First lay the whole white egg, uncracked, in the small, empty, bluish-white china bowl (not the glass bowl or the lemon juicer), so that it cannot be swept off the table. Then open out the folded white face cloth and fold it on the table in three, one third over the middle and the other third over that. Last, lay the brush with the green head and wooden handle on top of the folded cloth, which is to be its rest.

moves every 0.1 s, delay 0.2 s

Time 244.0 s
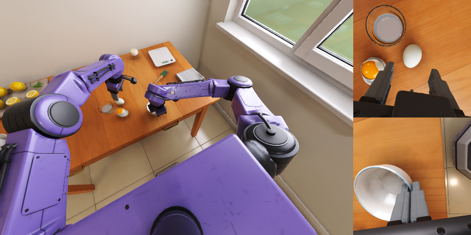C562 R474645336492598517545519413005e563594335 L415635361470595504513500599061e431555280

R498507498
R500504499500500500517
hold
R500502500
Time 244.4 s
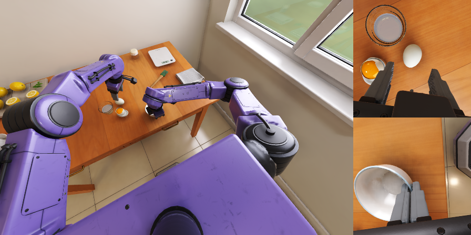C562 R472648335491598518545520413005e560596335 L414635361470595504513500599061e431555280

hold
hold
hold
R501489498 L497508500500500501500
R503478497e501493502 L494517501500500502497
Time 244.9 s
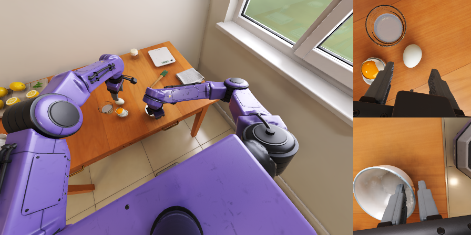C562 R472649334491598517545519413022e560596334 L414635361470595504513500599061e431555280

R507463499 L492527501500500503500
R513457505 L491530502501500503500
R523465520499500499500 L490532501501500504500
R532480536497500498500 L491531501501500504500
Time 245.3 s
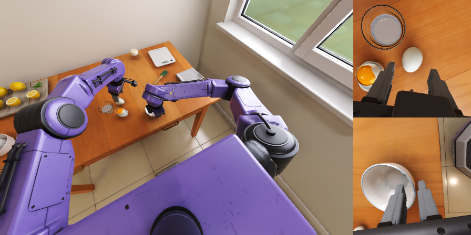C562 R473641334491598517545519413022e561594335 L413641361468595504513500599058e431558280

R538495547496500497500 L491529501
R539502553496500498503 L493526502500500503495
R539505553497500498500 L494518501
R539506553497500498500 L497509500500500501495
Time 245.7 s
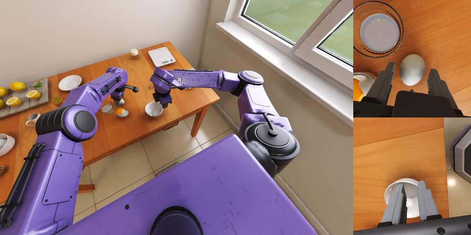C562 R485634348493599514546515412023e572587334 L409652362464593504513500599053e432570281

R540506553497500498500
R540505553497500498500 L500500500500500500495
R540505553497500498500e511497496
R539506553497500498500 L500500500500500500495
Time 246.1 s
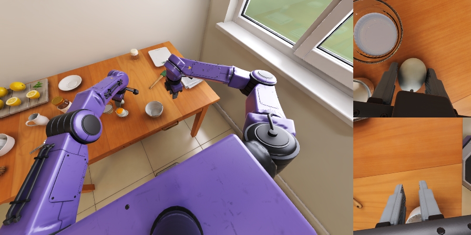C562 R496636363495599510546511412025e578585333 L408654362463593504513500599043e432572282

R539506553497500498500
R539506553497500498500
R539505553497500498500
R539505553497500498500
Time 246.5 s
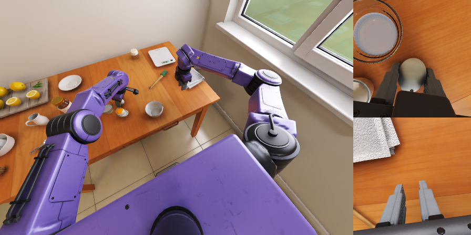C562 R510638381497600506546507412025e581584331 L408654362463593504513500599043e432572282

R538505552498500498500
R535504549498501498500
R529504540
R521503529499500499500
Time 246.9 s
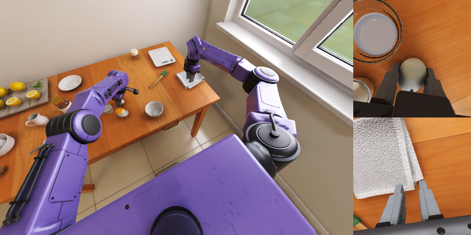C562 R523640398499600502546502411025e578582333 L408654362463593504513500599043e432572282

R512502517
R505500508
hold
hold
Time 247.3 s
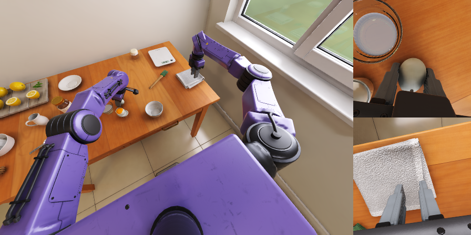C562 R530641408500600500546500411025e572581335 L408654362463593504513500599043e432572281

hold
L500492500500500499500
L501483500500500498500
L501469500500500496500
L503460499500499494500
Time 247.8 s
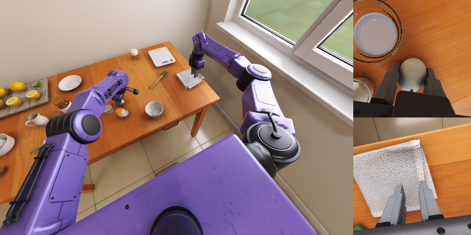C562 R530641408500600500546500411025e572581336 L408654362463593504513500599043e432572282

L507450498499500492500
L516448495498500490500
L532458490498500489500
L548475485498500489500e501463491
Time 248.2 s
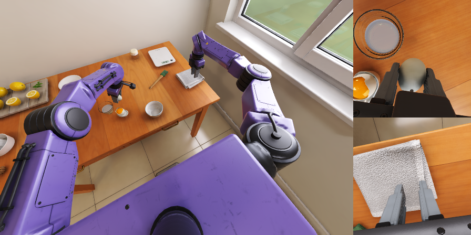C562 R530641408500600500546500411025e572581336 L409642362468595504512500599043e430561281

L560490481498500490500
L564498480498500490500e506476493
L566501480499500490500e505481495
L566502480499500490500e505484495
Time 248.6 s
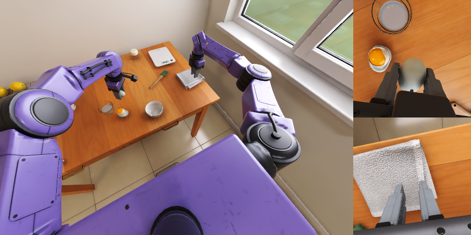C562 R530641408500600500546500411025e572581336 L422632358480598503513500599043e430548278

L566503479499500490500e504488496
L566503479499500490500e503492497
L561505481499500491500
L554508484499500493500e505501501
